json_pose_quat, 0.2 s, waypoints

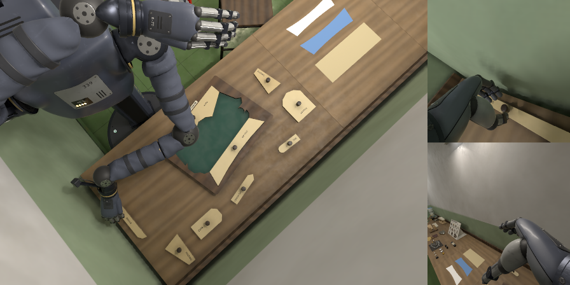R 210 351 700, -25 73 -64, 79 54 30, 96, tips 15 -12 123, 21 106 124, 4 106 125, -13 107 122, -28 104 102. L 421 -173 60, 2 -10 -99, -91 41 -6, 35, tips 15 -22 124, 21 -72 125, 4 -73 126, -12 -73 122, -27 -74 109. Camera 524 212 1181, -15 8 -99, 43 91 1
{"right": {"position": [0.210, 0.351, 0.700], "rotation": [0.289, -0.367, -0.827, -0.312], "gripper": 0.096, "thumb": [0.015, -0.012, 0.123], "index": [0.021, 0.106, 0.124], "middle": [0.004, 0.106, 0.125], "ring": [-0.013, 0.107, 0.122], "little": [-0.028, 0.104, 0.102]}, "left": {"position": [0.421, -0.173, 0.060], "rotation": [0.018, 0.539, -0.841, 0.049], "gripper": 0.035, "thumb": [0.015, -0.022, 0.124], "index": [0.021, -0.072, 0.125], "middle": [0.004, -0.073, 0.126], "ring": [-0.012, -0.073, 0.122], "little": [-0.027, -0.074, 0.109]}}

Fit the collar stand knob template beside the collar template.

{"right": {"position": [0.210, 0.351, 0.699]}, "left": {"position": [0.421, -0.172, 0.060], "rotation": [0.017, 0.538, -0.841, 0.051], "index": [0.021, -0.071, 0.125], "little": [-0.027, -0.075, 0.109]}}
